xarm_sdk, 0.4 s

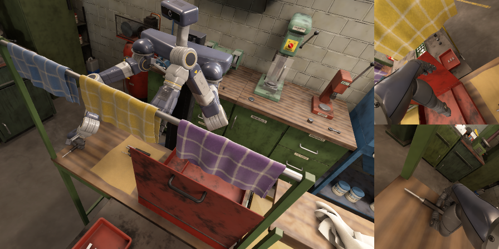R 577 -272 -5, 0 0 -100, 0 -100 0, 3, tips 18 33 106, 19 58 107, 7 44 72, -10 40 63, -21 39 57. L 562 189 399, 0 0 -100, -100 0 0, 96, tips 15 12 123, 21 -106 124, 4 -106 125, -13 -107 122, -28 -104 102. Base. Camera 1013 450 873, -71 -24 -66, -44 89 15
right.set_servo_cartesian([576.9, -271.8, -4.8, 179.9, 0.1, 0.0])
right.set_gripper_position(28)
right.move_thumb(18.1, 32.8, 105.6)
right.move_index(18.8, 58.4, 106.9)
right.move_middle(6.7, 43.5, 71.5)
right.move_ring(-10.3, 40.2, 63.2)
right.move_little(-21.4, 39.2, 56.9)
left.set_servo_cartesian([561.7, 189.2, 399.3, 179.9, 0.0, -90.0])
left.set_gripper_position(850)
left.move_thumb(15.0, 12.0, 123.1)
left.move_index(21.1, -105.7, 124.2)
left.move_middle(4.0, -106.2, 125.3)
left.move_ring(-12.6, -106.9, 121.5)
left.move_little(-28.2, -104.4, 102.2)
base.move(0.0, 0.0, 0.0)

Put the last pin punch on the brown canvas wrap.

right.set_servo_cartesian([577.1, -272.4, 6.4, 179.9, 0.1, 0.0])
right.set_gripper_position(0)
right.move_thumb(18.1, 36.2, 104.9)
right.move_index(19.4, 54.4, 106.1)
right.move_middle(6.7, 43.6, 67.0)
right.move_ring(-10.2, 40.2, 58.9)
right.move_little(-21.0, 39.2, 54.4)
left.set_servo_cartesian([561.6, 189.0, 399.4, 179.9, 0.1, -90.0])
